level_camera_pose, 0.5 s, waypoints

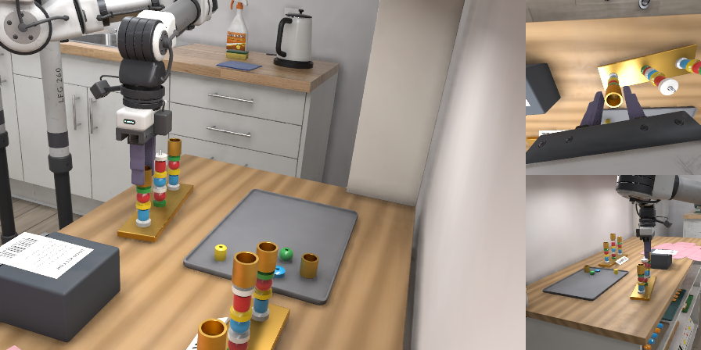R -178 320 760, 0 100 0, 14 0 99, 35. Base. Camera 436, 3 37 93, 100 -9 0
R456580440500600500514500599035 B500500500

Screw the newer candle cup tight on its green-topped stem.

R455580440501600500425500566017 B499500500
